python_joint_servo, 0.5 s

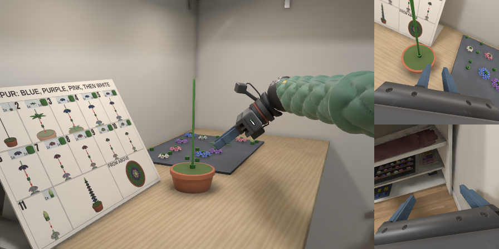R joints -35 -1 1 142 1 -50 -1, 455 -242 565, 84 0 -54, 0 -100 0, 110. L joints 91 56 -94 115 39 -78 -96, 849 322 865, 73 25 -64, 32 -95 0, 28. Torso joints 480. Base. Camera 492 1173 1082, 46 -87 -18, -88 -47 1
right.servo_j([-0.613, -0.016, 0.010, 2.484, 0.014, -0.869, -0.024])
right.gripper.move(0.110)
left.servo_j([1.583, 0.985, -1.641, 2.001, 0.676, -1.360, -1.678])
left.gripper.move(0.028)
torso.move(0.480)
base.move(0.000, 0.000, 0.000)

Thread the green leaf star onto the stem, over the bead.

right.servo_j([-0.614, -0.017, 0.009, 2.488, 0.013, -0.871, -0.024])
left.servo_j([1.579, 0.801, -1.638, 1.902, 0.688, -1.326, -1.705])
left.gripper.move(0.031)
torso.move(0.479)
base.move(0.000, 0.000, 0.001)
